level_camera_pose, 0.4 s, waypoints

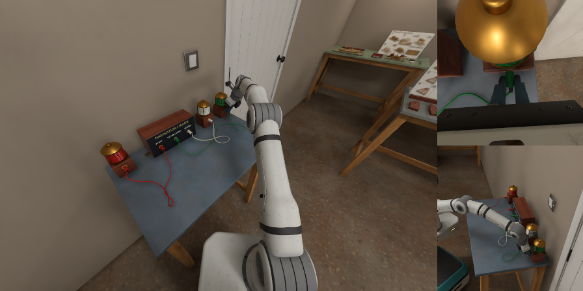R 61 507 833, -30 91 30, 70 0 71, 14. Base. Camera 564, 0 71 71, 100 0 0
R515627458470591530570500571014 B500500500

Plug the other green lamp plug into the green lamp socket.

R515627458470591530570500571029
